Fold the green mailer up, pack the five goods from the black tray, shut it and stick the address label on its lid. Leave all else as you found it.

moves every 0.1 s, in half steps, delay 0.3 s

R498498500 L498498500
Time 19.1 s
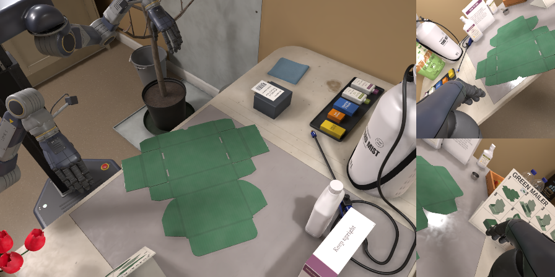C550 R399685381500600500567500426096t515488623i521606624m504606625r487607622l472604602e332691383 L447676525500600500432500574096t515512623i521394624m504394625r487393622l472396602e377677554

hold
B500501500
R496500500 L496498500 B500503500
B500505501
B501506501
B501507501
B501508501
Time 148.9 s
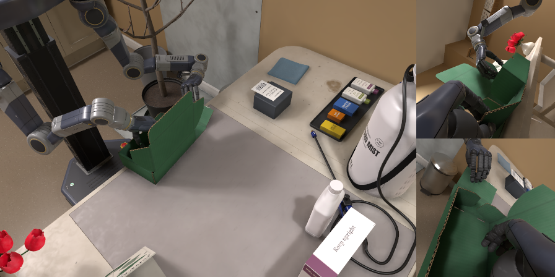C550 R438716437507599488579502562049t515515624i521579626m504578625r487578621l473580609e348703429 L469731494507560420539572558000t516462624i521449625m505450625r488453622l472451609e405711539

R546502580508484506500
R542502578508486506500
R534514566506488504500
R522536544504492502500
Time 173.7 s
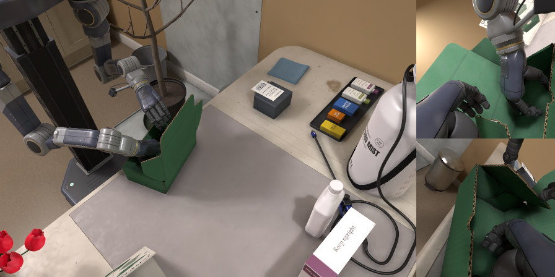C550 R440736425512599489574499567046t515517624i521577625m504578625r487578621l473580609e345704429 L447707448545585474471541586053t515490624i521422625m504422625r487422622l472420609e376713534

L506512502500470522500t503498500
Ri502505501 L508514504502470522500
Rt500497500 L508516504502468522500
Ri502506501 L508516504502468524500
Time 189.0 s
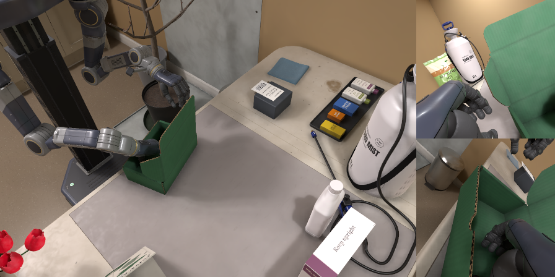C550 R440736425512599488574499567047t515516625i521578625m504578625r487578621l473580609e345704429 L461705470526585454419545537024t515473625i521433625m504434625r487433622l473430610e365711531

Rt500501500
hold
L494478492500500502500t500505500i500495500m500495500r500495500l500495500
L484442482500502506500
Rt499502500 L478416472500502510500
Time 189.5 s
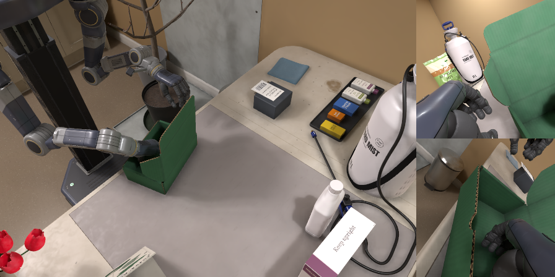C550 R440736425512599489574498567049t515514624i521578625m504578625r487578621l473580609e345704429 L461705470526585454419545537024t515473625i521433625m504434625r487433622l473430610e365711531

Rt499502501 L478410468502500510500m500498500
L486414464506500508500
Ri501504501 L498416458508498504500e678474460
Ri501503501 L512420452512496502500e662452428
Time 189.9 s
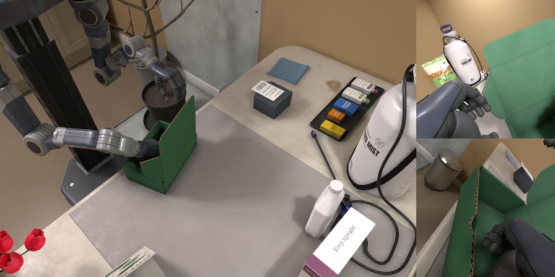C550 R440736425512599489574498567048t515515624i521578625m504578625r487578621l473580609e345704429 L457692465522586454417541538033t514477625i521429626m504429625r487428622l473426610e377714532

Rt500502500 L524426442516494498500e644432414
L536432438520492494500
L540432436522492494500
Rt500503499 L544440438520492494500
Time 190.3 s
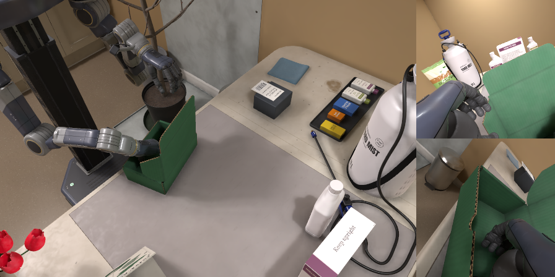C550 R440736425512599488574499567048t515515625i521578625m504578625r487578621l473580609e345704429 L458674456521590461415536539034t515478625i521428626m504428625r487428622l473426610e414709524

L552462444516494494500
L558482448514496494500
Ri502503501 L562496450512496492500
L550502458508496494500
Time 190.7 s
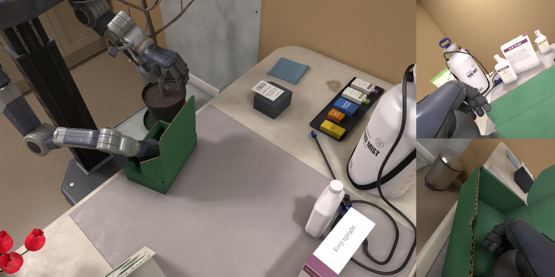C550 R440736425512599488574499567047t515516625i521578625m504578625r487578621l473580609e345704429 L467661443527594477414534539034t515478625i521428626m504428625r487428622l473426610e436690506

L526502480
L508500496500500498500
Rt500499500
hold
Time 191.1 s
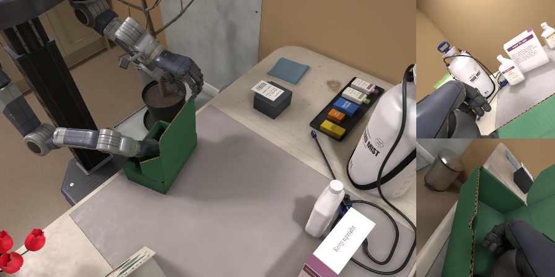C550 R440736425513599489574498567045t515517624i521578626m504578625r487578621l473580609e345704429 L479660433530594486414533539034t515478625i521428626m504428625r487428622l473426610e440682499

L498512502
Ri502504500 L494530506500502500500
Rt500499501 L492542508
Rt500498501 L494548506e484532526
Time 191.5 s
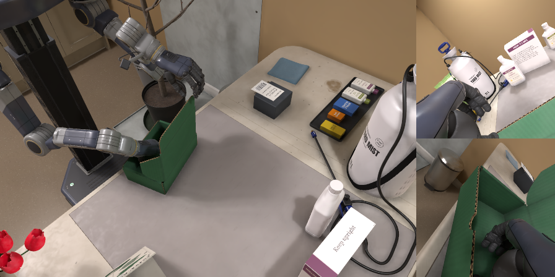C550 R440736425513599489574498567045t515517624i521577626m504578625r487578621l473580609e345704429 L479660433531594486414534539034t515478625i521428626m504428625r487428622l473426610e440681499

L496550502e484530526
Rt500497501i502503501 L496550498
L496542498
Rt500497500 L498522498
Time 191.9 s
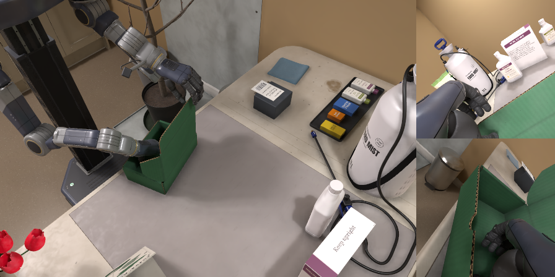C550 R440736425512599488574499567045t515518624i521578625m504578625r487578621l473580609e345704429 L478669435531594486415534540034t515478625i521428626m504428625r487428622l473426610e437687504

Rt500496500
hold
hold
Rt500496500 Lt500494500i500505500m500505500r500506500l500504500
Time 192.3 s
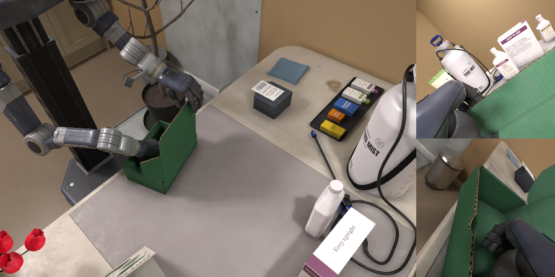C550 R440736425512599488574499567046t515517625i521578625m504578625r487578621l473580609e345704429 L477676434531594486415534540034t515478625i521428626m504428625r487428622l473426610e434692507

hold
Ri502504502 Lt500494500i500506500m500505500r500506500
Rt500496500 Lt500495500i500506500m500505500r500506499l499504500
Lt500495500i500506500m500505500r500506500l499504500
Rt500501500 Li500506500m500505500r500506500l500505500
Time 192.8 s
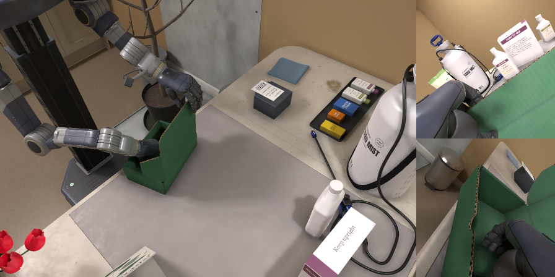C550 R440736425512599488574499567046t515516624i521577625m504578625r487578621l473580609e345704429 L477676434531594486415534540025t515473625i521433626m504432625r487433622l473429610e434692507

Lt500495500i500506500m500505500r500505500l500506500
Rt500503500 Lt500495500i500506500m500505500r500506500l500506500
Ri502505501 Lt500495500i500506500m500505500r500506500l500506500
Lt500495500i500506500m500505500r500506500l500506500
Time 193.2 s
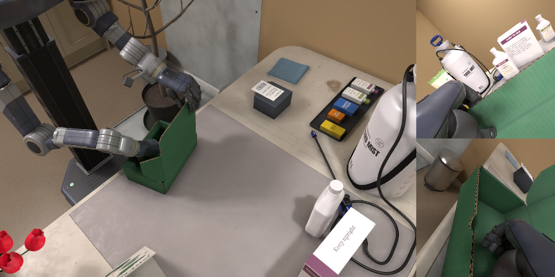C550 R440736425513599489574498567049t515513624i521577626m504578625r487578621l473580609e345704429 L477676434531594486415534540013t515468625i521440626m504438625r487440622l472434610e434692507

Lt500499500i500501500m500505500r500505500l500506500
Ri502504500 Li500500499m500505500l500506500
Lt501492497i500505498m500501499l500508500
Rt501501500i502504500 Lt502478492i499512496m500503498r501505498
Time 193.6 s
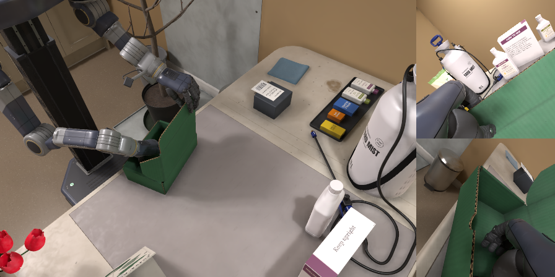C550 R440736425513599489574498567047t515515624i521578626m504578625r487578621l473580609e345704429 L477676434531594486415534540004t515464625i521445626m504444626r487446622l472441610e434692507

Lt504467485i498518493m500506496r501506497
Rt501501500 Lt505463481i498519491m500508495r501507497
Lr501507497
Lm501507496
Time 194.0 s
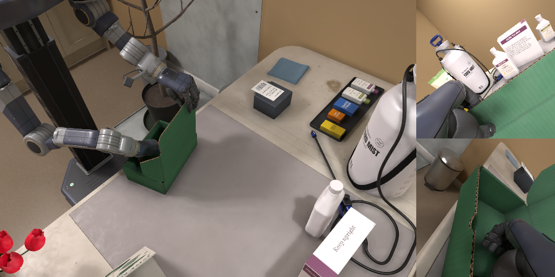C550 R440736425512599489574499567048t515516624i521578625m504578625r487578621l473580609e345704429 L477676434530594486415534540000t515462624i521448625m504447625r487447623l472450610e434692507

L500500502496500492500i497519491
Ri502503501 L496502506490500480500r502508497
L492504508486498470500
L490504508484498466500
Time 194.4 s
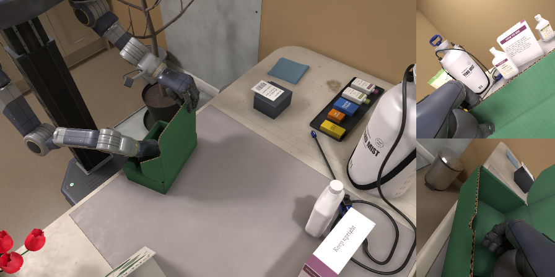C550 R440736425512599489574499567047t515516624i521579625m504578625r487578621l473580609e345704429 L477676434531594486415534540000t514461624i521449625m504448624r487447622l472450610e434692507

L490504508484498466500
Ri501502501 L492504508484500466500
L494504508484500466500
L494504508482498466500
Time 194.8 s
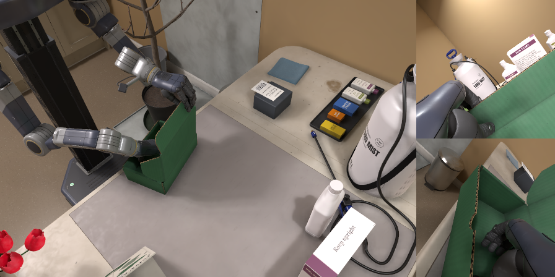C550 R440736425512599489574499567047t515516624i521579625m504578625r487578621l473580609e345704429 L475676435550584477424555535000t514461624i520449625m504448624r487448623l472450610e427700513

L494504508482498466500
Ri502501501 L496506508482498464500m500506497r501508496
Rt502501501 L496506508482500464500
L496506508484500464500
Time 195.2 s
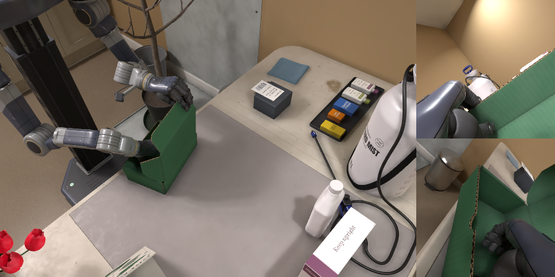C550 R440736425512599489574499567047t515516624i521579625m504578625r487578621l473580609e345704429 L474677436568566468440575528000t515461624i520449625m504448624r487448623l472450610e415708522

L496504508484498464500
Ri501501501 L496504508482498464500
Ri501500501 L494504506482500466500
L494506508482500466500
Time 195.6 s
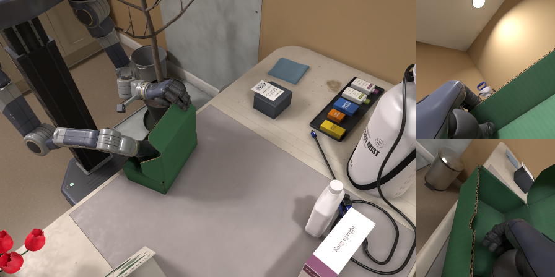C550 R440736425512599488574499567047t515516625i521579625m504578625r487578621l473580609e345704429 L473678436582544462461590519000t515461624i520449625m504448624r487448623l472450610e401713529

L494506508482500464500
Rt502501500 L494506506482500464500e520498506
L494508506482500464500
Rt502501499i501500501 L494508504482500464500m501505498
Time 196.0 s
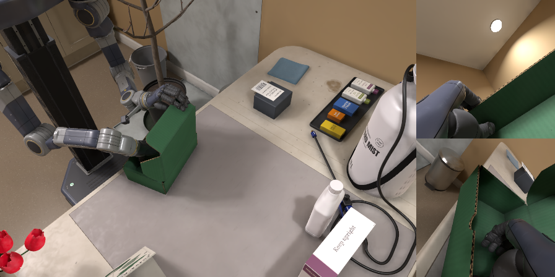C550 R440736425512599488574499567047t515516625i521578626m504578625r487578621l473580609e345704429 L471679437589519459483598508000t515462624i520449625m504448624r487448623l472450610e394714532

Rt502501499 L496506504486500470500
L498500502492500482500
Rt501500500
hold
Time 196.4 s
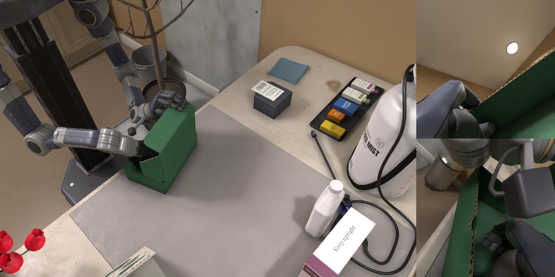C550 R440736425512599489574498567047t515516625i521578626m504578625r487578621l473580609e345704429 L469681438590492458507600497000t514461624i520449625m504448624r487448623l472450610e399713532

Ri502501500
Rt499504500i501494500m500495500r500495500l500494500 L502492502500500504500t502479492i500511496m500503499r501504498
L504488502506500518500t500498500i500501500m500501500r500501500
Ri500495500m500495500r500495500l500494500 L506484502512498528500t500501500i500498500m500498500r500498500l500498500
Rt499504500i500494500m500496500r500496500l500497500 L506482502514498532500t500502500i500497500m500497500r500497500l500497500
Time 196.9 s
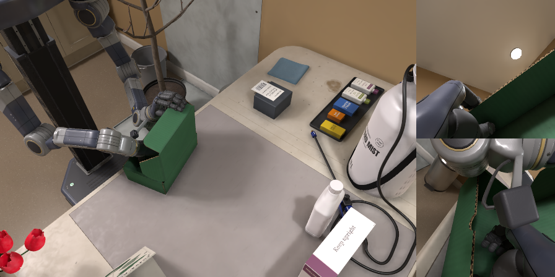C550 R440736425513599489574498567046t516517624i521577626m504578625r487578621l473580609e345704429 L469681438590488458511599496000t514462624i520449625m505448624r487448622l472450610e401713532

Rt500504500 L502484500514500534500t499501499i500496500m500495500r500496500l500496500
L500482500516500534500t499504499i500491500m500492501r500490500l500490500
Rt501505500m500499500 L492474502516500534500t499512498i500485500m500487500r501486499l500480500
L482460504516502532500t500513498i500484498m500487500l500483500
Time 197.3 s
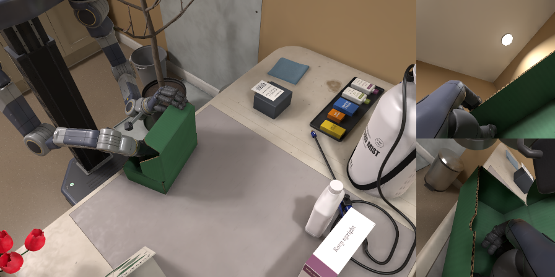C550 R440736425512599489574498567040t515519624i520577626m504572625r487572622l473573609e345704429 L470679438591509459492600503004t515466625i520447626m505447624r487447623l472449610e395714533

L470446510516502532500t500507499i501490499r500491499
L462436514516500534500t500501501i501497500l500496499
L458454516520506534500t500498501i501501501
L462492522522516528500m499500501
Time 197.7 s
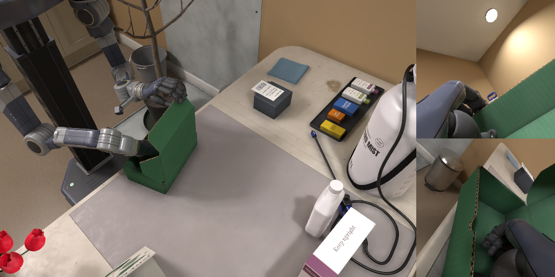C550 R440736425512599489574498567038t514520625i520577626m504570625r487571622l473573609e345704429 L468673439585536461467593514027t514476624i520433625m505435625r488434622l472431610e396714531

L472524528522522522500
Rt501505499i501497499m500499500 L478538530522524520500
Rt502518496i501490498m500496499 L478540526522524518500
Rt503529491i501484497m500493498 L478542524522524518500
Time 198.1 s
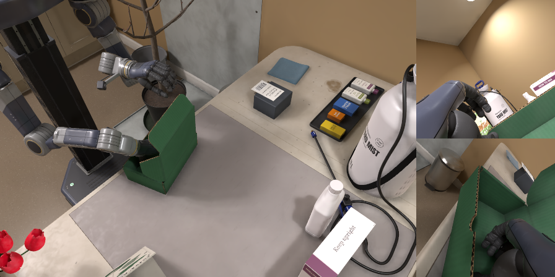C550 R440736425512599489574499567037t515521625i520577626m504570625r487571622l473573609e345704429 L460665443572560464448580529031t515477624i521430625m504430625r487429621l472428609e406711526

Rt503530491i500482497m500493498 L478544524522526520500
Rt501514495m500496499 L478542526522526520500
Rt498478507i501494501m500506502 L476542526522526518500
L478544526522526516500
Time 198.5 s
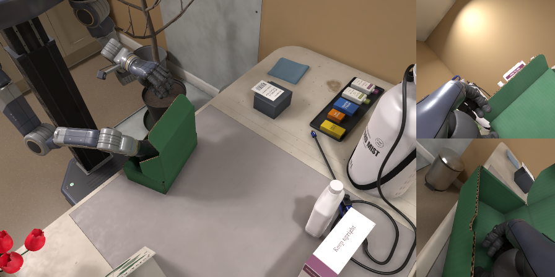C550 R440736425512599489574499567021t516535621i520576624m504566624r487571622l473573609e345704429 L454675450555575463445566551031t515476624i521430625m504431626r487429621l472428609e398713530

R488506496i502502503 L482544522520528512500
R488468496 L488540516520530508500
R492428496t500495500i502500501 L492538510520532502500
R498400496t500499500 L496534510520532498500
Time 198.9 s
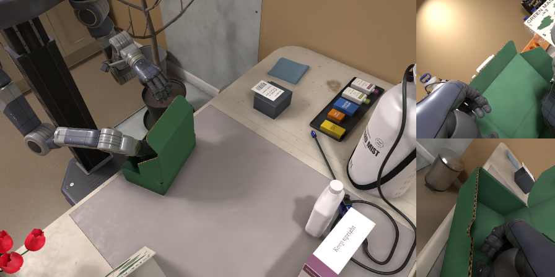C550 R440736425512599489574499567019t515534623i520567624m504568625r487571622l473573609e345704429 L449685456537587468449548571031t515476624i521430625m504431626r487429621l472428609e394714532

R492410490498494498500i500501500 L500532508518532498500
R480436472496484494500 L504530504518532496500e530496510
R472464454494474490500i499500499 L506532500516532492500e530494512
R468486446492470488500 L508530498516532492500e528494510
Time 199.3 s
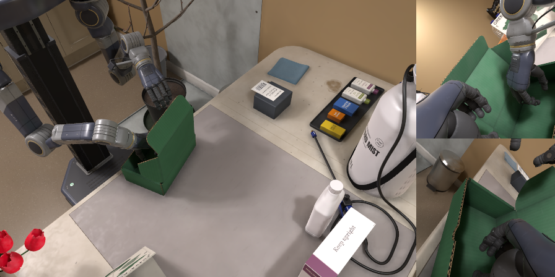C550 R439723424510599487574501567031t515523624i522569626m504569625r487571622l473573609e348702426 L447694458528592474467535588031t515476624i521430625m504431626r487429621l472428609e394714533

R466498444492468488500 L508530498516532492500e530492506
R466500444492468488500 L508530500514534490500e530494506
R472510450492472488500 L508530502514534490500e530494508
R480536466494480492500 L508530500516532490500
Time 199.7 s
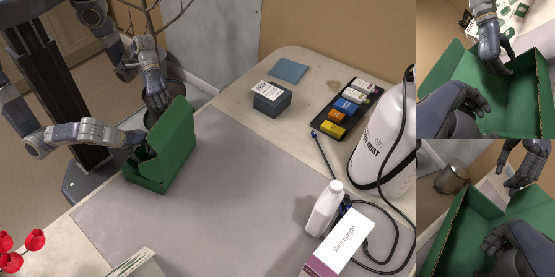C550 R434714415519597485561500579031t515524625i521569625m504569625r487571622l473573609e348700421 L449701459527594479492524597031t515476624i521430625m504431626r487429621l472428609e400713535

R488556484498488496500 L510530498516532492500
R496566498 L510530498514532492500
R500556504 L510536500512530492500
R498528504 L508550500510522494500
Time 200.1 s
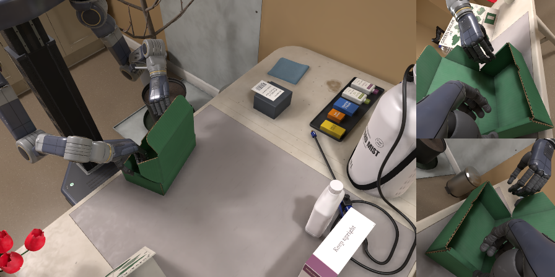C550 R429717405530594485544500590031t515524625i521569625m504569625r487571622l473573609e344700418 L451707459529594483518512598031t515476624i521430625m504431626r487429621l472428609e406711536

R498506502 L506562500506514496500
L500570500
L498558502
L496528500
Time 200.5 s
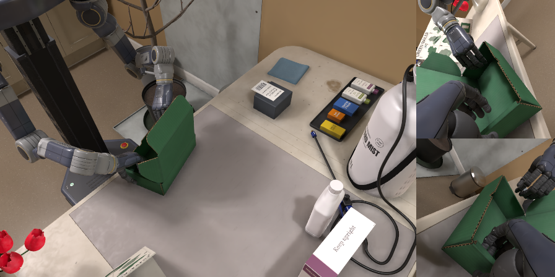C550 R428728405531594486542500591031t515524625i521569625m504569625r487571622l473573609e342702420 L454716459531594486539501592031t515476624i521430625m504431626r487429621l472428609e411710537

L498506500
hold
hold
hold
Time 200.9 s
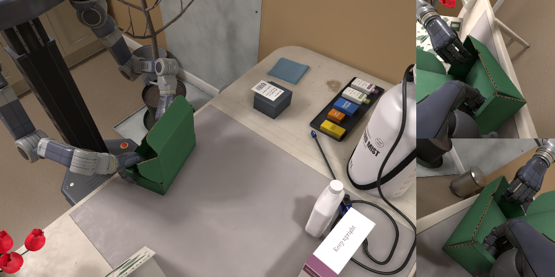C550 R428728405531594486542500591031t515524625i521569625m504569625r487571622l473573609e341702421 L454728458531594485542500591031t515476624i521430625m504431626r487429621l472428609e404712537

L498498502
L498496502
R496498500
L498498502
R498498502
hold
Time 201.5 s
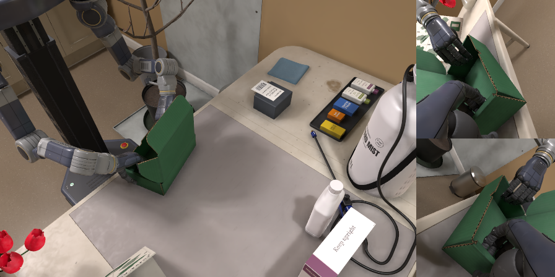C550 R428728405531594486542500591031t515524625i521569625m504569625r487571622l473573609e341702420 L454728459531594486542500591031t515476624i521430625m504431626r487429621l472428609e404712537

Rt500504500i500498500m500496500r500497500l500497500 Lt500497500i500503500m500504499r500503500l500504500
Rt500506500i500496500m500495500r500495500l500495500 Lt500495500i500504500m500506499r500505500l500505500
Rm500495500r500495500l500495500 Li500504500m500506500l500505500
Rt500505500i500496500m500495500r500495500l500495500 Lt500496500i500504500m500505500r500505500l500505500
Rt500505500i500496500m500495500r500495500l500495500 Lt500496500i500504500m500505500r500505500l500505500
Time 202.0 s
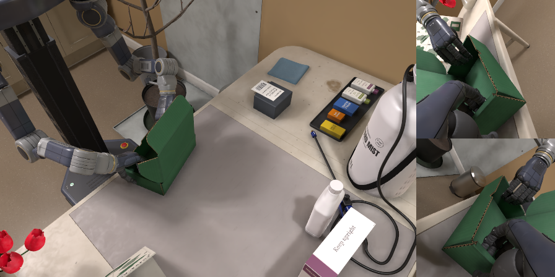C550 R428728405531594486542500591030t515524625i521569625m504569625r487570622l473572609e341702421 L454728459531594486542500591030t515476624i521431625m504431626r487430621l472428609e404712537

Rt500505500i500496501m500495500r500495500l500495500 Lt500496500i500504500m500505500l500505500
Rt500505500i500496501m500495500r500495500l500495500 Lt500496500i500505500m500505500r500505500l500505500
Rt500505500i500495500m500495500r500495500l500495500 Lt500496500i500505500m500505500r500505500l500505500
Rt500506500i500493500m500495500r500495500l500495500 Lt500496500i500505500m500506500r500505500l500505500
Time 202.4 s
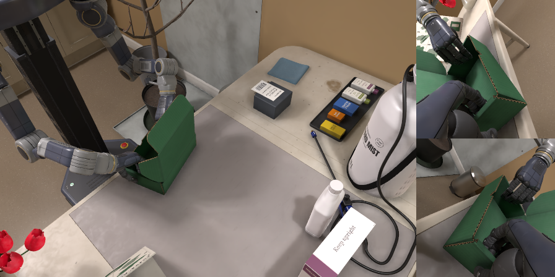C550 R428728405531594486542500591017t515531625i521564625m504562625r487564622l473566609e341702421 L454728459531594486542500591018t515470624i521436625m504438625r487436621l472435609e404712537

Rt500501499i500493499m500499499r500495500l500495500 Lt500496500i500505500m500501500r500505500l501505500
Ri500493499m500500499r500499500l500495500 Lt500501500i500505500r500505500l501505500
Rt501510497i500496498m500496498r500498499l500494500 Lt500499500i500501500m501503499r501500500l500505500
Rt502519494i499493497m501494498r500497499 Lt501491497i500504498m501506498r501502499
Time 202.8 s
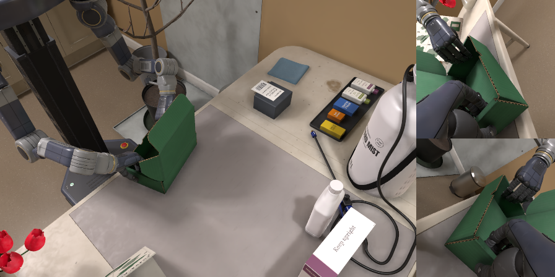C550 R428728405531594486542500591008t515535625i521558626m504558626r487558622l473559609e341702421 L454728459531594486542500591008t515466624i521442625m503443626r487442621l472441609e404712537

Rt502526491i499490496m501493498l500499500 Lt502482494i499507497m501507498r501503499l500501500
Rt502524491i499489496l501497499 Lt503477491i499510496m500507497r500503499l501501500
Rm500493497r501496499 Ll501502499
R500498500 L502500502500500500500t502478492m500507497r500503499
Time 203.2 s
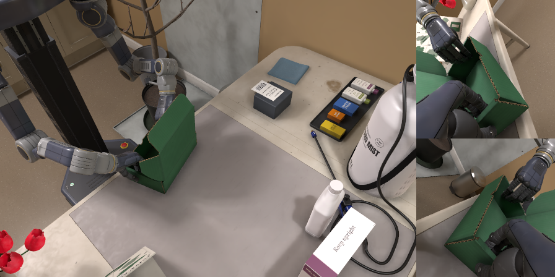C550 R428728405531594486542500591005t515536625i521556626m504556625r487556622l472555610e341702421 L454727458531594485542500591007t515466625i521444626m504444626r488444622l472446609e404712537

R512498508500504500500 L518500508500502500500t502479492i500510496
R526498520500508500500 L540500516500506500500
R538498526500512500500 L560500522500510500500
R546498530500514498500 L574498524500512500500
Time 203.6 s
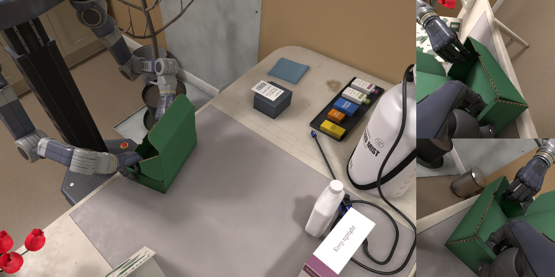C550 R429728405531594486542500591004t515537625i521556626m504556626r487556622l472555610e342702420 L454728459531594485543500590004t515464624i521445625m504445626r487444622l472445609e404712537

R552498536500516498500 L582498526500512500500
R556496540500518500500 L588500528500514500500
R562496544500520500500 L592500526500516500500
R566498544500520498500 L596498522500516500500e582444500
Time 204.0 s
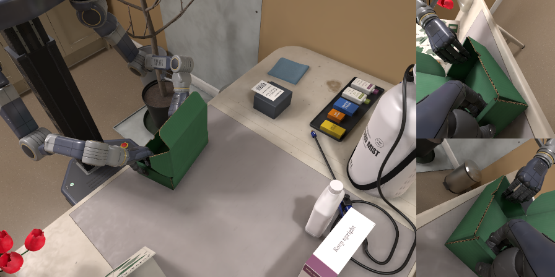C550 R438728411530594483549500587004t515537625i521556626m504556626r487556622l472555610e345701422 L468727463530594483550500586004t515464624i522445625m504445626r487444622l472446609e414708538

R566498546502520498500 L594498522500516500500
R562498546502518498500 L588498522500516500500r501504499l502501500
R556498542500516498500 L580500520500514500500
R550498538500516498500t502523491i499490496r500495498l502497499 L572500516500512498500
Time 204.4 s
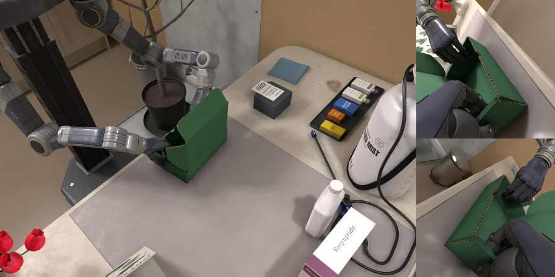C550 R452728420527594479560501580004t515537625i521556626m504556626r487556622l472555610e352698425 L488728468527594480561500579004t515464624i522445625m504445626r487445622l472446609e431698539

R544498532500514498500 L560498514500510498500
R536498528500510498500 L548498512500508500500
R520498518500506498500 L526498506500504500500
hold
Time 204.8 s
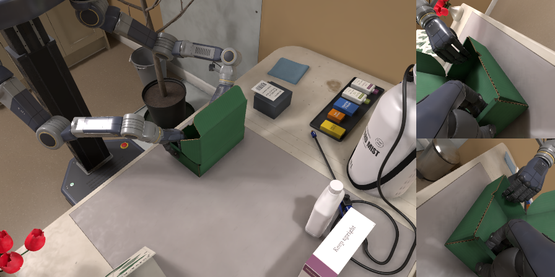C550 R464728429524594476569501572004t515536625i520556626m504556625r487556622l473555610e361694428 L506727472525594476570500572004t515464624i522445625m504445626r488445622l473445609e445685534

L496498500
hold
Li499508497r500504498l500501499
Rt501519493i500493497m500495498r501497499l501498499 Lt502483494i499507497m500505497r500503499
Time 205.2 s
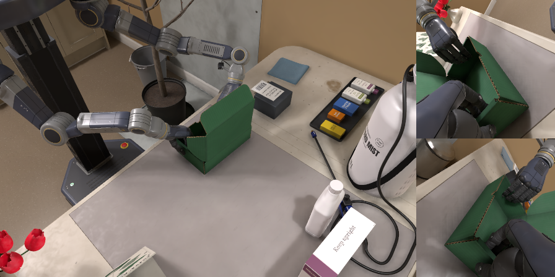C550 R468728432523594475571501570004t515536625i520555625m504555625r487555622l473554610e364691430 L511727473524594475572500569004t515465624i522445625m504445626r488445622l473445609e451677530

Rt500507498i500497499m500498499r500499499l500499500 Lt501493498i500503499m500502499r500501500l500501500
Rt500499500i500501500m500501500r500501500l500501500 Lt500501500i500499500m500499500r500499500l500499500
Rt500498500i500502500m500502500r500502500l500502500 Lt500502500i500498500m500498500r500498500l500498500
Rt500497500i500503500m500503500r500503500l500502500 Lt500503500i500496500m500496500r500496500l500497500
Rt500497500i500504500m500504500r500504500l501505500 Lt500503500i500496500m500496500r501495500l500495500
Rt500490499i500511500m500511500r500508499l499513500 Lt500510500i500489501m500487500r501492499l499487500
Ri500511500m500511500r501509499l500514500 Lt500508500i500489501r500492499l500490500
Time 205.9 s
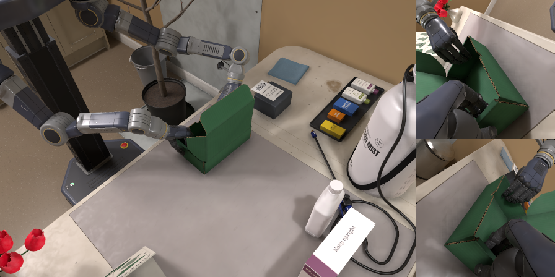C550 R468728432524594475571501570009t515533625i520557625m504557626r487557622l472556610e364692430 L511727473524594476572500570009t515467625i522444625m504443626r487444622l473444609e451677530

Rr501510500 Li500491500r499491500l500491500
Rt500498500l501505499 Lt500501500l501494500
Li499499500r500496500
Ri501500500 Ll500497500
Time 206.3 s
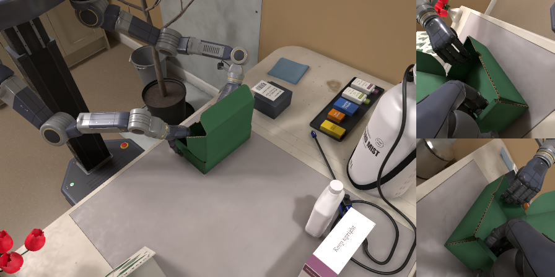C550 R468728432524594475571501570028t515525624i520568625m504568625r487565621l472569610e364692430 L511728473524594476572500570028t515476625i522433626m504432626r488435621l472433609e451677530

Rl500501500
hold
R498494500 L496492500
R496460500 L498460500
R494420498502502500500 L500422500500498500500
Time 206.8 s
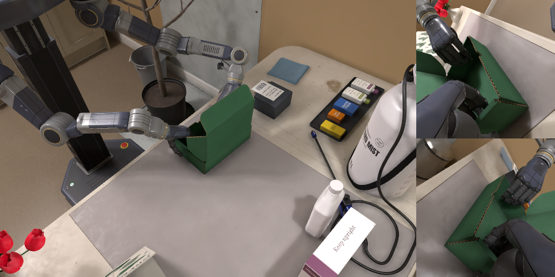C550 R468728432524594475571501570031t515524624i521569625m504570625r488570622l473572609e364692430 L511728473524594476572500570030t515476625i521431626m504430626r488430621l473428609e451677530

R478408494504508498500 L488410506500490504500
R458418490508516498500 L470420516500480508500e492510536
R436438488510526500500 L462440522500472510500e482524542
R420454488512532500500 L458460526500468514500
